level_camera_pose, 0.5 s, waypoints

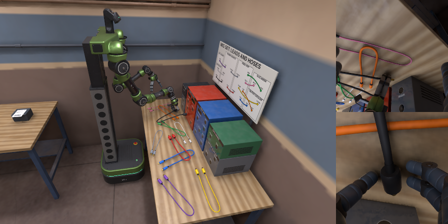R 125 1041 1570, 17 97 18, -62 -4 78, 36, tips 0 -27 146, 12 26 147, -12 26 147. L -88 898 1784, 27 93 -26, 69 0 73, 126, tips 0 75 146, 12 -74 147, -12 -74 147. Base. Camera 1061, 2 56 83, 100 -4 0
R531760643517597518438496578036t500500500i500500500m500500500 L478725696527593474569500573126t500500500i500500500m500500500 B500500500

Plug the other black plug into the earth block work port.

R531760642517597518438496578025t500506500i500494500m500494500
